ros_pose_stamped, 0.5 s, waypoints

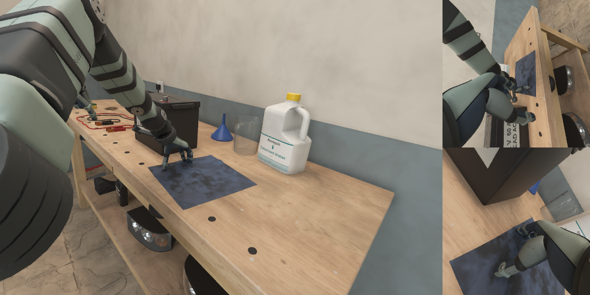R 615 -251 891, 1 -1 -100, 82 -57 1, 81, tips 13 -8 104, 18 87 105, 3 89 105, -11 89 102. L 468 -39 1071, 38 -7 -92, 5 100 -5, 40, tips 13 -3 105, 12 -76 106, 5 -37 62, -9 -34 55. Camera -51 -383 1216, 94 -2 -35, 1 -100 9
right_pose: {position: {x: 0.6149, y: -0.2505, z: 0.8915}, orientation: {x: 0.887, y: 0.463, z: 0.002, w: 0.005}}
right_gripper: {position: 0.0806}
right_thumb: {thumb_x: 0.0134, thumb_y: -0.0084, thumb_z: 0.1035}
right_index: {index_x: 0.0177, index_y: 0.0865, index_z: 0.1051}
right_middle: {middle_x: 0.0033, middle_y: 0.0893, middle_z: 0.1051}
right_ring: {ring_x: -0.0105, ring_y: 0.0888, ring_z: 0.1022}
left_pose: {position: {x: 0.4680, y: -0.0393, z: 1.0709}, orientation: {x: 0.018, y: 0.981, z: -0.030, w: 0.193}}
left_gripper: {position: 0.0402}
left_thumb: {thumb_x: 0.0129, thumb_y: -0.0034, thumb_z: 0.1048}
left_index: {index_x: 0.0122, index_y: -0.0756, index_z: 0.1057}
left_middle: {middle_x: 0.0053, middle_y: -0.0368, middle_z: 0.0624}
left_ring: {ring_x: -0.0087, ring_y: -0.0341, ring_z: 0.0553}

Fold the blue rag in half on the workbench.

right_pose: {position: {x: 0.6143, y: -0.2766, z: 0.9361}, orientation: {x: 0.870, y: 0.493, z: -0.003, w: -0.003}}
right_gripper: {position: 0.0666}
right_thumb: {thumb_x: 0.0127, thumb_y: 0.0037, thumb_z: 0.1041}
right_index: {index_x: 0.0177, index_y: 0.0788, index_z: 0.1050}
right_middle: {middle_x: 0.0030, middle_y: 0.0801, middle_z: 0.1049}
right_ring: {ring_x: -0.0105, ring_y: 0.0800, ring_z: 0.1022}
left_pose: {position: {x: 0.4760, y: -0.0866, z: 1.0608}, orientation: {x: 0.107, y: 0.963, z: -0.069, w: 0.238}}
left_gripper: {position: 0.0247}
left_thumb: {thumb_x: 0.0128, thumb_y: -0.0116, thumb_z: 0.1043}
left_index: {index_x: 0.0126, index_y: -0.0658, index_z: 0.1057}
left_middle: {middle_x: 0.0053, middle_y: -0.0368, middle_z: 0.0627}
left_ring: {ring_x: -0.0087, ring_y: -0.0341, ring_z: 0.0560}
